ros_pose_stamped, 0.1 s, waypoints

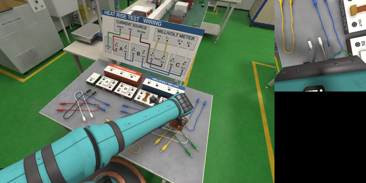R 411 -182 854, 9 41 -91, 98 -21 0, 26. Camera 67 -167 1484, 64 13 -76, 21 -98 2
pose: {position: {x: 0.4107, y: -0.1816, z: 0.8542}, orientation: {x: -0.761, y: -0.612, z: -0.167, w: 0.137}}
gripper: {position: 0.0258}

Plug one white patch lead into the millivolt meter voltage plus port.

pose: {position: {x: 0.4098, y: -0.1768, z: 0.8441}, orientation: {x: -0.757, y: -0.617, z: -0.166, w: 0.136}}
